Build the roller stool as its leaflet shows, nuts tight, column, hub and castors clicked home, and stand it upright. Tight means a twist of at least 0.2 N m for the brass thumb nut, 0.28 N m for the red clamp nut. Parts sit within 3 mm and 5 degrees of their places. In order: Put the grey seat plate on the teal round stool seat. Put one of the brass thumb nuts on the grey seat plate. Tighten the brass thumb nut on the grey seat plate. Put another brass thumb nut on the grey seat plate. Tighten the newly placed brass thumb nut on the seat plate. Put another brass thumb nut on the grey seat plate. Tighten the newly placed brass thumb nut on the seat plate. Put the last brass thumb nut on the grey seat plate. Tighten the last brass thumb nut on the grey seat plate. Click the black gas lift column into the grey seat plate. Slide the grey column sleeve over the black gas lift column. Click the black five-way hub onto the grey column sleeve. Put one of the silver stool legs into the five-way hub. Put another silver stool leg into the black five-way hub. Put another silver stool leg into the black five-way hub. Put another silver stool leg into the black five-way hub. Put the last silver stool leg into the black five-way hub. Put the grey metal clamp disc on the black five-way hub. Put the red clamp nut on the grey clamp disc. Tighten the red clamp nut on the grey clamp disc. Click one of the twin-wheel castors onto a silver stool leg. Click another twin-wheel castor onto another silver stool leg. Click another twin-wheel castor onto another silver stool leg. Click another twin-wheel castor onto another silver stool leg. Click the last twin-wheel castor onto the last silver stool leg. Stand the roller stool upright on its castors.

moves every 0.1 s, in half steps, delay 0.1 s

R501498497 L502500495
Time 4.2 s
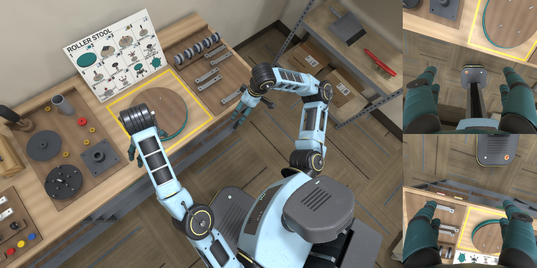C569 R564704357500600500442500419112t519434631i519566631m481566631r481434631e632684364 L472686308500600500558500581112t519566631i519434631m481434631r481566631e509664250

R501494497 L502496495e501498502
R501484497e498486501 L502486495e500488500
R500470496e498472501 L502472495e498474501
R500456496e498456501 L502456495e504460505
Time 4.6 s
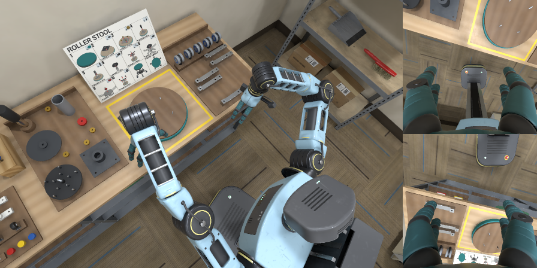C569 R564702357500600500441500419112t519434631i519566631m481566631r481434631e632682364 L472684308500600500558500581112t519566631i519434631m481434631r481566631e509662250

R500440496e496446500 L502442495e514450514
R501428497e494438500 L502430495e522444517
R501428497e494438500 L502430495e518442512
R501436497e496440500 L502436495e507442506
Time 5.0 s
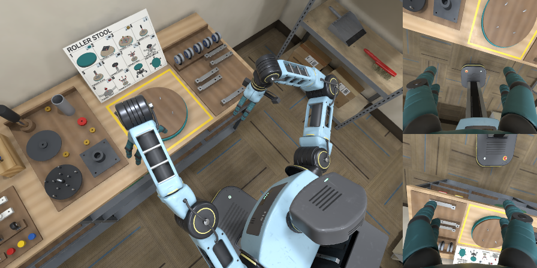C569 R564691357500600500442500419112t519434631i519566631m481566631r481434631e631672364 L472673308500600500558500581112t519566631i519434631m481434631r481566631e512653252

R499440496e498440501 L500440496e501444502
R499440496e498440501 L500440496e500444500
R500438496e498440501 L500440496e500444500
R501440497e500442500 L500442496e498444501
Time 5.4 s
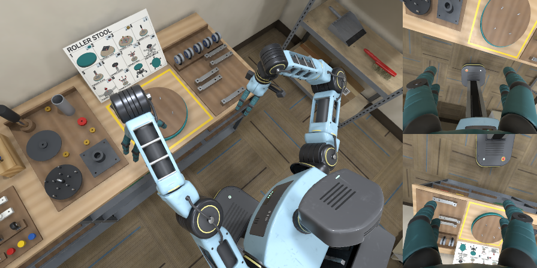C569 R564681357500600500441500419112t519434631i519566631m481566631r481434631e631662364 L472663308500600500558500581112t519566631i519434631m481434631r481566631e512643252

R501442497e500442500 L500442496e498444501
R501442497e498442501 L500442496e498444501
R501446497e500442500 L500446496e494444496
R500456496e502448499 L502456495e476446484
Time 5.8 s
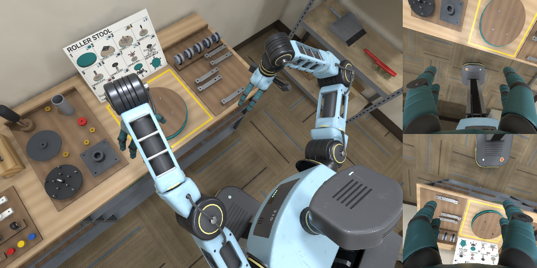C569 R564672357500600500442500419112t519434631i519566631m481566631r481434631e631652364 L472653308500600500558500581112t519566631i519434631m481434631r481566631e512633252

R500470496e502464499 L502472495e479464485
hold
hold
hold
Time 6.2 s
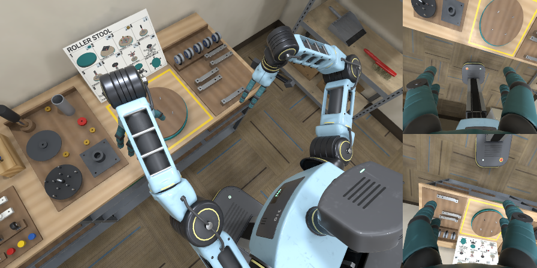C569 R564668357500600500441500419112t519434631i519566631m481566631r481434631e632647364 L472650308500600500558500581112t519566631i519434631m481434631r481566631e509628250

hold
B501501497
B505503490
B510507479
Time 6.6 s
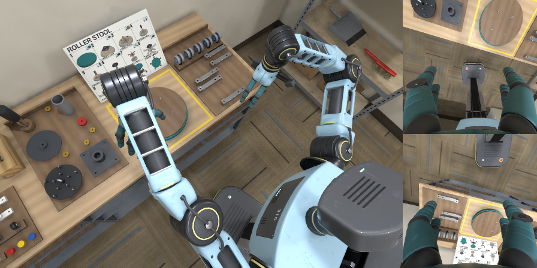C569 R565668357500600500441500419112t519434631i519566631m481566631r481434631e632647364 L472650309500600500559500581112t519566631i519434631m481434631r481566631e509628250

L499502496 B514511467
B519514457
B524516448
B528518440
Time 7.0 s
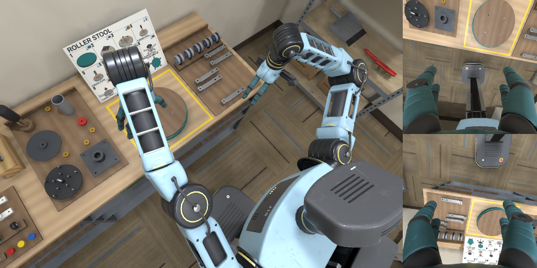C569 R569668361500600500431500428112t519434631i519566631m481566631r481434631e637647359 L472650325500600500569500572112t519566631i519434631m481434631r481566631e500629263

B530520433
B533521428
B535522424
B535523422
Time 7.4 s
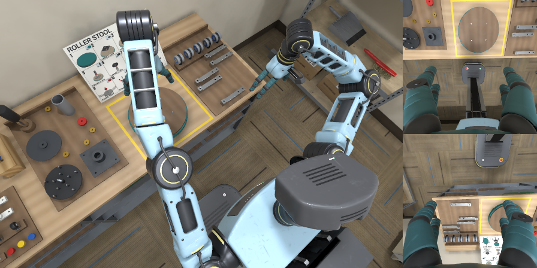C569 R579668365500600500417500444112t519434631i519566631m481566631r481434631e645647348 L476650351500600500583500556112t519566631i519434631m481434631r481566631e491629284

B535523423
B535522425
B533521428
B530520433
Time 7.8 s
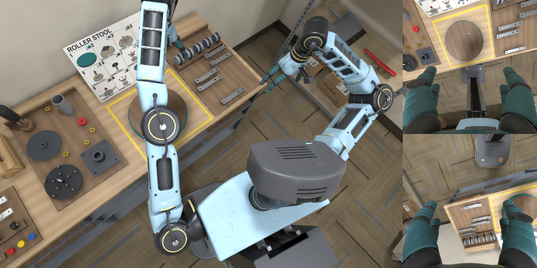C569 R589668367500600500407500463112t519434631i519566631m481566631r481434631e650647339 L485650375500600500593500538112t519566631i519434631m481434631r481566631e486629303

B527519440
R500498496 B524516448
B519513457
B514510467
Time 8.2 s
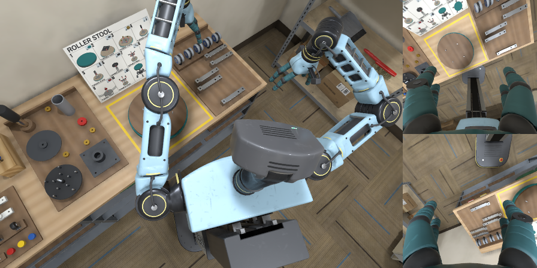C569 R598668368500600500402500479112t519434631i519566631m481566631r481434631e653647328 L497650393500600499598500521112t519566631i519434631m481434631r481566631e485628324

B510507478
B505503489
hold
hold
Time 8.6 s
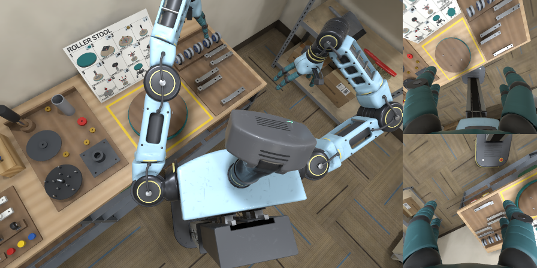C569 R601668368500600500401500485112t519434631i519566631m481566631r481434631e653647324 L501650399500600499599500515112t519566631i519434631m481434631r481566631e486628331

hold
hold
hold
hold
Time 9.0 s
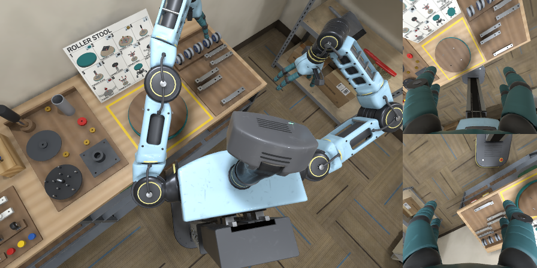C569 R601668367500600500401500485112t519434631i519566631m481566631r481434631e653647324 L501650399500600500599500515112t519566631i519434631m481434631r481566631e486629331

hold
hold
L486510486t500492500i500508500m500508500r500492500
L473524476t500488500i500512500m500512500r500488500
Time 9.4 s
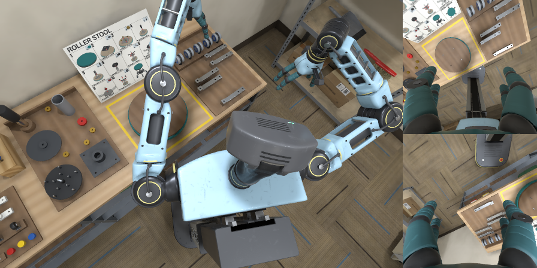C569 R601668367500600500401500485112t519434631i519566631m481566631r481434631e653647324 L501650398500600500599500515112t519564631i519435631m481435631r481565631e484628332

L446546457t500489500i500512500m500512500r500488500e333502486
L426566437t500489500i500511500m500511500r500489500e322510469
L408584420t500489500i500511500m500511500r500489500
L403594412t500489500i500511500m500511500r500489500
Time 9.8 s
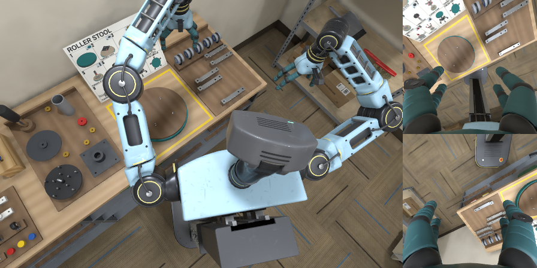C569 R600668368500600500401500485112t519434631i519566631m481566631r481434631e653647324 L491660391499600501599501515083t519549631i519450631m481450631r481550631e454629327

L399598409t500489500i500511500m500511500r500489500
L398600409t500499500i500505500m500505500r500495500
L396600410t500494500i500509500m500509500r500491500
L396600412t500497500i500503500m500503500r500497500
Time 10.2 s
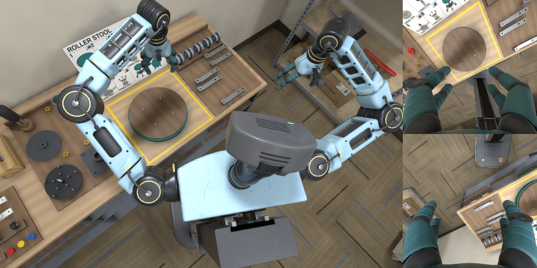C569 R601668367500600500401500485112t519434631i519566631m481566631r481434631e653648324 L476674378499600501599500515067t519541631i519459631m481459631r481542631e436635318

L396600412t500496500i500504500m500504500r500496500
L396600412t500493499i500510499m500510499r500489499
L396600412t500499500i500502500m500502500r500498500
L396600412
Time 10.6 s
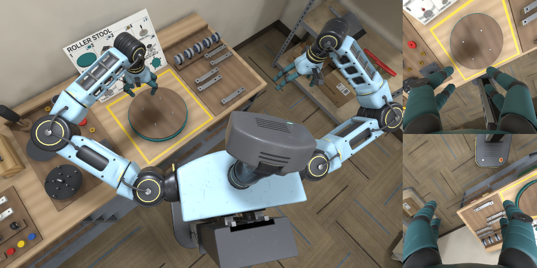C569 R600668367500600500401500485112t519434631i519566631m481566631r481434631e653648324 L459691363500600501599500515052t519535631i519466631m481466631r481534631e419646302

L396600412t500502500
L398600411i500498500m500498500
L399600413
L399598413
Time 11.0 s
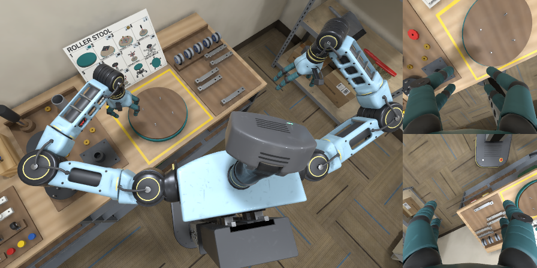C569 R600668367500600500401500485112t519434631i519566631m481566631r481434631e653647324 L442708349500600500599500515056t519536631i519464631m481464631r481536631e411656281

L399598413
L399598413
L399598413
L399598413e520518415
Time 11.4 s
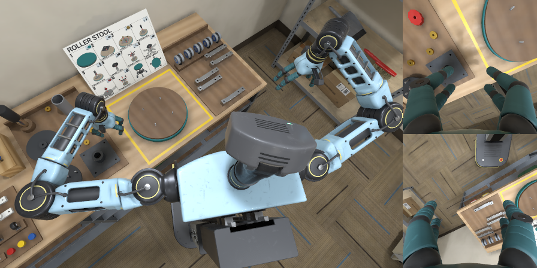C569 R600668367500600500401500485112t519434631i519566631m481566631r481434631e653647324 L423727333501600500599499515056t519536631i519464631m481464631r481536631e411663258

L402596416e520516430
L409594422e518516443
L432582441e511508468
L460562464
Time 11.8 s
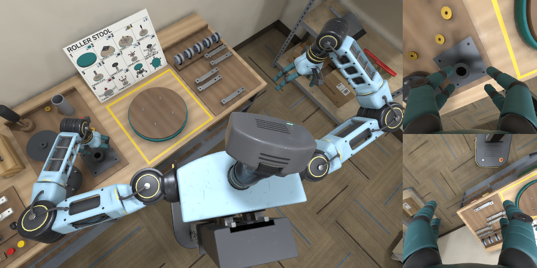C569 R600668367500600500401500485112t519434631i519566631m481566631r481434631e653648324 L407743320501600499599499515056t519536631i519464631m481464631r481536631e415666247

L483536483
hold
hold
L501500497
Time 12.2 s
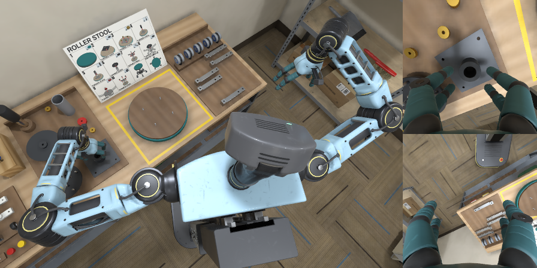C569 R600668367500600500401500485112t519434631i519566631m481566631r481434631e653648324 L405748318500600500599500515056t519536631i519464631m481464631r481536631e415666247

hold
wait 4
L504498499
hold
hold
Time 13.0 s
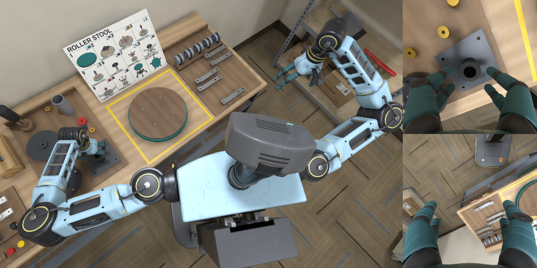C569 R600668367500600500401500485112t519434631i519566631m481566631r481434631e653648324 L405748318500600500599500515056t519536631i519464631m481464631r481536631e415666247

hold
L501520497502502499500
L501542497
L502556499
L502556499
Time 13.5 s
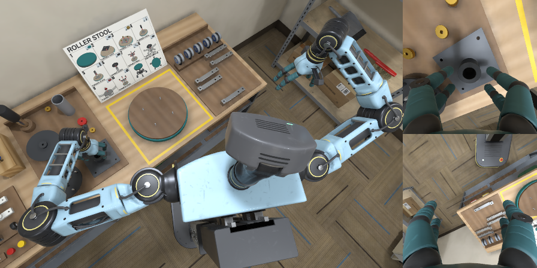C569 R600668367500600500401500485112t519434631i519566631m481566631r481434631e653648324 L405752318500600500599500514056t519536631i519464631m481464631r481536631e414665249

L502546499
L501532497
L501516497
hold
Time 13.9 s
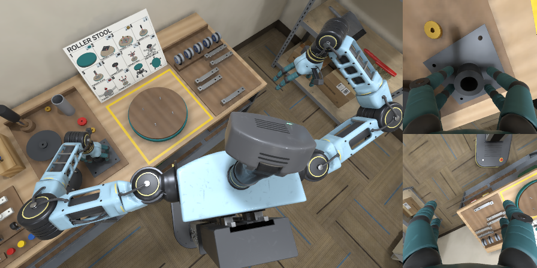C569 R600668367500600500401500485112t519434631i519566631m481566631r481434631e653648324 L405760318500600500599500514056t519536631i519464631m481464631r481536631e413665253

hold
Lt500494500i500506500m500506500r500494500
Lt500488500i500512500m500512500r500488500
Lt500488500i500512500m500512500r500488500
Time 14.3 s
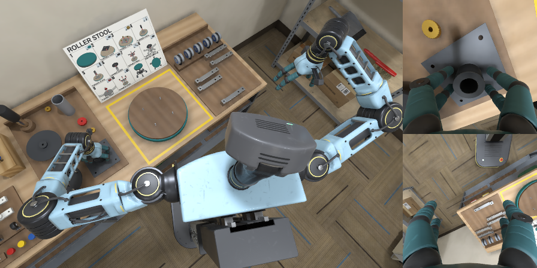C569 R600668367500600500401500485112t519434631i519566631m481566631r481434631e653648324 L405760318500600500599500514051t519533631i519466631m481466631r481534632e413665253

Lt500488500i500513500m500513500r500487500
Lt500494500i500502499m500507499r500494499
Lt500493498i500514496m500513496r500488496
Lt500486494i500525490m500523490r500479491
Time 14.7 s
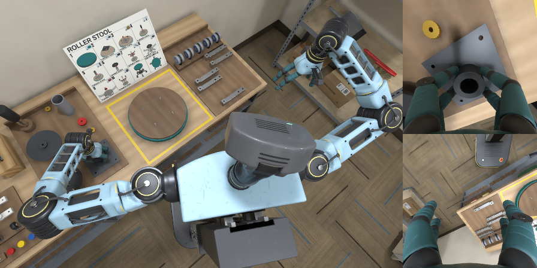C569 R600668367500600500401500485112t519434631i519566631m481566631r481434631e653648324 L405760318500600500599500514034t519524632i519473632m481475632r481523631e413665253

Lt500486494i500526490m500525490r500478491
L502498499m500523491
Lt499486495i500525491m500524491r500478491
Lt499487496i500523492m500522492r500479492
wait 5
L504496499
hold
hold
hold
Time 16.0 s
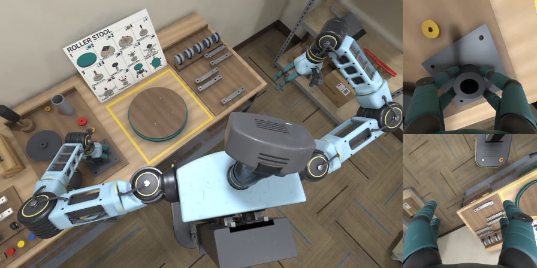C569 R600668367500600500401500485112t519434631i519566631m481566631r481434631e653648324 L405761318500600500599500514031t519523630i519475631m481476631r481522631e413665253

L508476503
L518456512
L548440541t499486495i500525490m500524490r500478491
L580430572t499484494i500528488m500527488r500475489
L607434596500498500500t499482493i500531486m500530486r500472487
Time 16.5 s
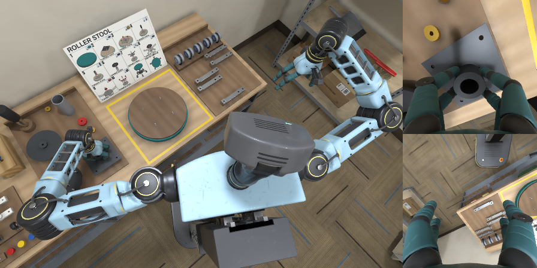C569 R600668367500600500401500485112t519434631i519566631m481566631r481434631e653648324 L410755322500600500599500514031t519523630i519475631m481476631r481522631e412665254

L619442606t499481493i500532486m500531486r500470486
L625454610
L627460609e499482640
L628470611e513480654
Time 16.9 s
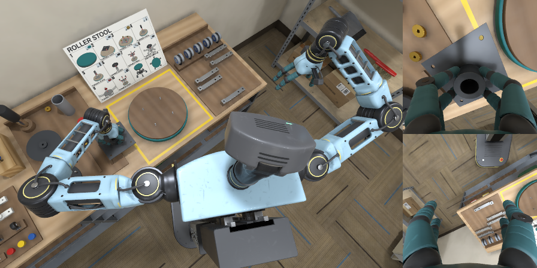C569 R600668368500600500401500485112t519434631i519566631m481566631r481434631e653648324 L426747338500600500599500515031t519523630i519476631m481477631r481522631e410664268

L628476611e530480658
L628484613e547484656
L629488615502498499500e562490652
L628492613e577500646
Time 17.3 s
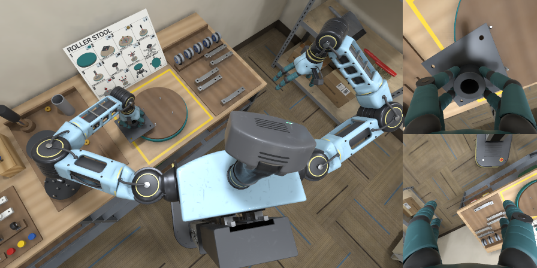C569 R600668367500600500401500485112t519434631i519566631m481566631r481434631e653647324 L449743359500600499599500516031t519523630i519476631m481477631r481522631e417660300

L621498605e585504628
L590508576
L554518543
L522514517
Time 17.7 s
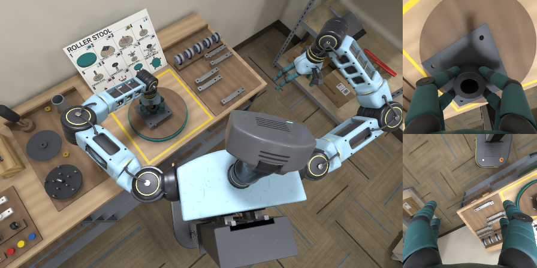C569 R601668368500600500401500485112t519434631i519566631m481566631r481434631e653647324 L466744375500600499599500516030t519523630i519476631m481477631r481522631e426661316

hold
hold
hold
hold
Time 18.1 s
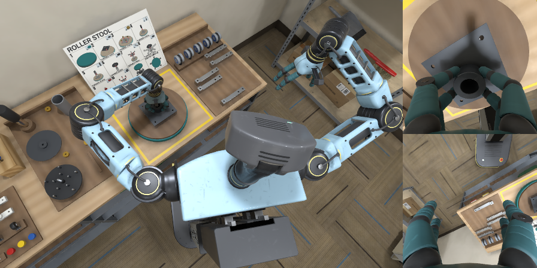C569 R600668367500600500401500485112t519434631i519566631m481566631r481434631e653647324 L469747377500600500599500516030t519523630i519476631m481477631r481522631e429662318

hold
hold
hold
hold
hold
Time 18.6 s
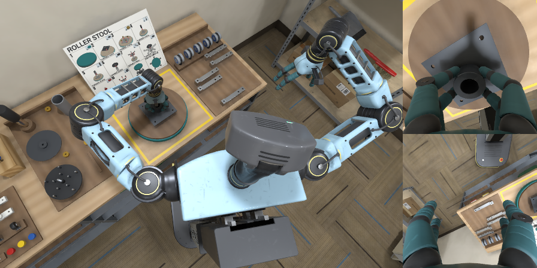C569 R600668367500600500401500485112t519434631i519566631m481566631r481434631e653647324 L469747377500600500599500516030t519523630i519476631m481477631r481522631e429662318

L499496498
L499496496
hold
L499494496
hold
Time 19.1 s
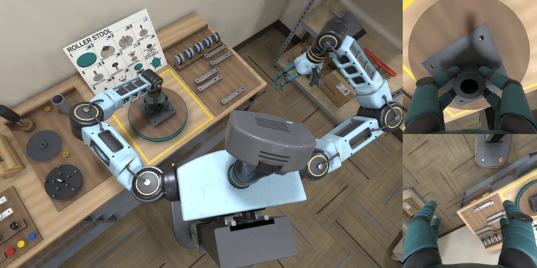C569 R600668367500600500401500485112t519434631i519566631m481566631r481434631e653647324 L469747377500600500599500516030t519523630i519476631m481477631r481522631e429662318

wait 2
L500498496
L500500496
L502504493498500501500
L500504494
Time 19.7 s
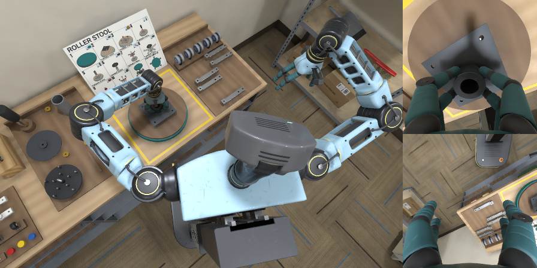C569 R600668367500600500401500485112t519434631i519566631m481566631r481434631e653647324 L469748377500600500599500516030t519523630i519476631m481477631r481522631e429663318

hold
L500500496
L500502496
L500506496
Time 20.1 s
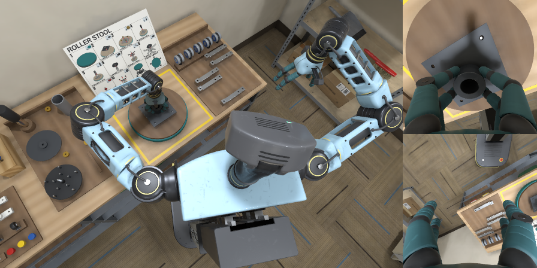C569 R600668368500600500401500485112t519434631i519566631m481566631r481434631e653647324 L469749377500600499599500516030t519523630i519476631m481477631r481522631e429663319

L501508497
L501508497
L499508498
L499508498
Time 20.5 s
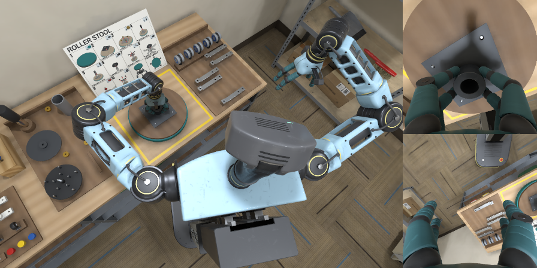C569 R600668368500600500401500485112t519434631i519566631m481566631r481434631e653647324 L469751377500600499599500516030t519523630i519476631m481477631r481522631e430664319

L499508498
L501510497i501532486m501531486r501470486
L500510496i501532486m501531486r501470486
L500508496i501532486m501531486r501470486
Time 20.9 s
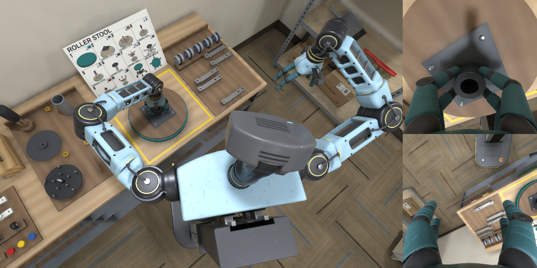C569 R600668367500600500401500485112t519434631i519566631m481566631r481434631e653647324 L469754377500600499599500516030t519523630i519476631m481477631r481522631e430666319

L501494497i501532486m501531486r501470486
Li501532486m501531486r501470486
Li501532486m501531486r501470486
Li501532486m501531486r501470486
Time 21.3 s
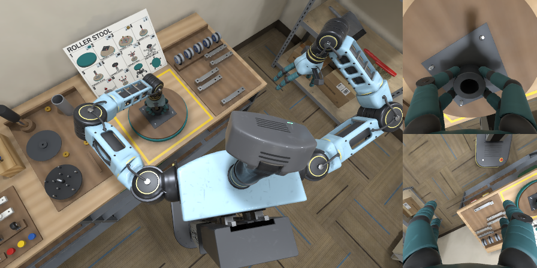C569 R600668368500600500401500485112t519434631i519566631m481566631r481434631e653648324 L469754377500600499599500516030t519523630i519476631m481477631r481522631e430666319

Li501532486m501531486r501470486
Li501532486m501531486r501470486
L500498496t499487496i501522492m501521492r501480492
Lt500497499i500505499m500505499r500495499
Lt500502500i500498500m500498500r500502500
Lt500503500i500497500m500497500r500503500
Lt500506500i500494500m500493500r500508500
L499500498t499513501i500488500m500487500r500514500
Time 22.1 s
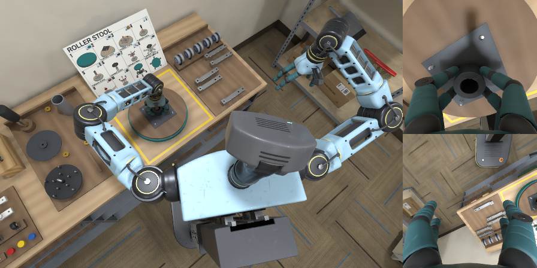C569 R601668367500600500401500485112t519434631i519566631m481566631r481434631e653647324 L469753377500600499599500516037t519526630i519472631m481474631r481525631e430666319

L499500498t499513501i500488500
Lt499507501i500494500m500493500r500507500
Lt500501500i500499500m500498500r500502500
hold
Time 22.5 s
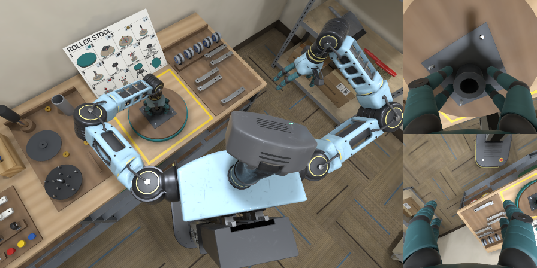C569 R601668367500600500401500485112t519434631i519566631m481566631r481434631e653647324 L469754377500600499599500516059t518538631i519462631m481463631r481537631e430666319

hold
Li500501500
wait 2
L499482498
L499462498500498500500t500494500i500506500m500506500r500494500
L499428496500492500500t500497500i500504500m500504500r500496500
L493404494500486500500t500490499i500515498m500515498r500485498
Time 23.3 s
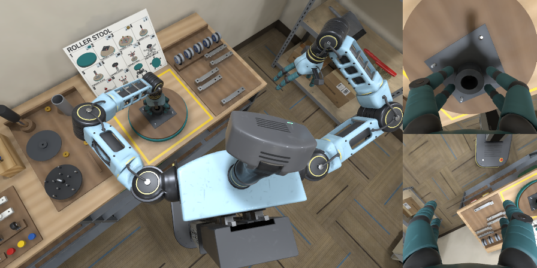C569 R601668367500600500401500485112t519434631i519566631m481566631r481434631e653647324 L469748377500600499598500518051t519533631i519466631m481466631r481533631e429663318

L474396489500480500500t500495500i500505500m500505500r500495500
L446404478500472500500t500495500i500505500m500505500r500495500
L407434466500468500500t500495499i500508499m500508499r500493499
L376464452500466500500t500488497i500519495m500519495r500481495
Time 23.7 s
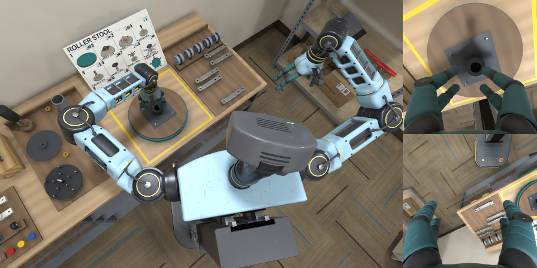C569 R601668367500600500401500485112t519434631i519566631m481566631r481434631e653648324 L464734375500600500596500529038t519528631i519473631m481473631r481527631e425658314

L353486444500464500500t500497499i500504499m500504499r500496499
L345496441498464501500t500503502i500494502m500494502r500506502e453504402
L343500440498464501500t500506502i500489503e463506405
L343502440498466501500m500493502r500507502e471508410
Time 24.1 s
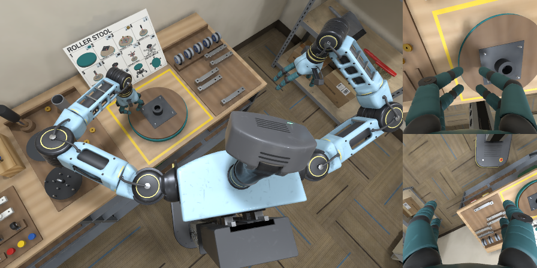C569 R600668367500600500401500485112t519434631i519566631m481566631r481434631e653647324 L437731365501600500587499550032t519525631i519477631m481477631r481523631e414658293

L348508442498466501500e478512418
L352518442499466503500e484514433
L364540449501464502500e492514452
L378566452501464502500
